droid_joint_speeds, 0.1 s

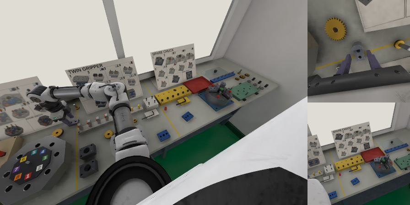R joints 10 89 -92 77 90 -88 -17, 774 286 892, 0 0 -100, 99 -11 0, 47. Torso joints 656. Base. Head -26 49. Camera 240 -34 1445, 60 -29 -75, -44 -90 0

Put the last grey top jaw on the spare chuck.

[-0.01, -0.09, -0.04, -0.01, -0.08, 0.06, 0.00, 0.57, 0.000, 0.000, 0.000, 0.00, 0.00, 0.00]
